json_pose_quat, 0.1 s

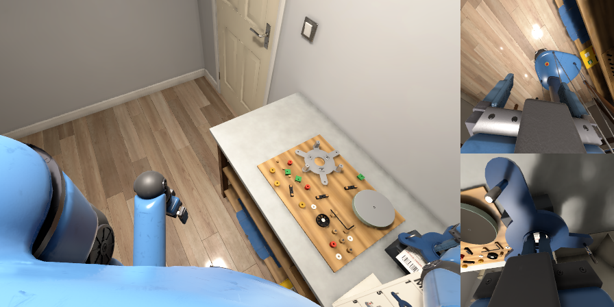R 431 -583 128, -21 20 -96, -69 -73 0, 11. L 265 286 156, 0 0 -100, 0 -100 0, 94. Base. Camera 100 19 881, 53 17 -83, 31 -95 0
{"right": {"position": [0.431, -0.583, 0.128], "rotation": [0.054, -0.919, 0.367, 0.136], "gripper": 0.011}, "left": {"position": [0.265, 0.286, 0.156], "rotation": [0.002, -1.000, 0.000, 0.000], "gripper": 0.094}, "base": [0.000, 0.000, 0.000]}

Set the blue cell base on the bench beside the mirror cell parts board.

{"right": {"position": [0.430, -0.582, 0.133], "gripper": 0.026}, "left": {"position": [0.264, 0.287, 0.155], "rotation": [0.001, -1.000, 0.000, 0.000]}, "base": [0.001, 0.001, 0.000]}
